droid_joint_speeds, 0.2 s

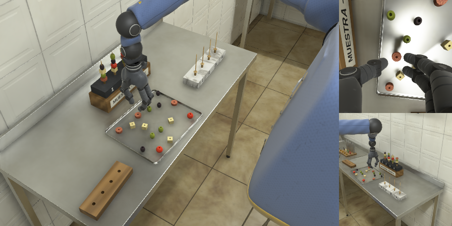R joints 92 28 -113 97 -68 -1 -25, 758 -118 80, -1 -1 -100, -100 -7 1, 30, tips 0 -27 177, 15 26 179, -15 26 178. Torso joints 861. Base. Camera 46 667 1070, 41 -58 -71, -82 -58 0

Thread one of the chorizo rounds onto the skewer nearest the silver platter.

[0.00, -0.01, 0.00, -0.01, 0.00, 0.00, 0.01, 0.80, 0.000, 0.000, 0.000, 0.000, 0.000, 0.000, 0.000, 0.000, 0.000, 0.000, 0.000, 0.000, 0.00]
